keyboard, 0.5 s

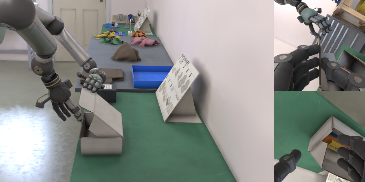R -221 560 1218, 40 90 18, -66 15 74, 60, tips 0 -40 145, 23 38 146, 0 38 146, -23 38 146. L -198 559 1507, -10 -7 -99, -38 93 -2, 0, tips 0 9 144, 23 -7 147, 0 -6 145, -23 -4 146. Base. Camera 758, 1 35 94, 100 -4 0

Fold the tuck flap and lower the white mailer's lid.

R> d3 r17 w80 k15 q30 j5 x1 L> a8 f24 w1 i2 l29 ring 0 -1 1
